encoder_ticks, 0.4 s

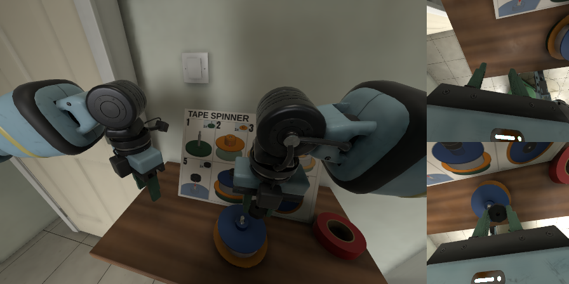R joints 137 19 -82 108 -81 97 -92, 447 -26 142, 12 1 -99, 4 -100 0, 35. L joints 136 52 -81 119 106 -103 46, 438 230 143, 0 0 -100, -40 -92 0, 49. Torso joints 289. Base. Head 13 30. Camera 238 21 415, 84 20 -50, 23 -97 0
3608,2264,1117,3276,1121,3154,998,35,3600,2643,1131,3400,3251,878,2566,49,289,0,0,2048,2198,2387

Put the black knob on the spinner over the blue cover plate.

3580,2237,1130,3261,1102,3130,667,26,3600,2644,1131,3400,3251,878,2566,49,289,0,0,2048,2198,2387
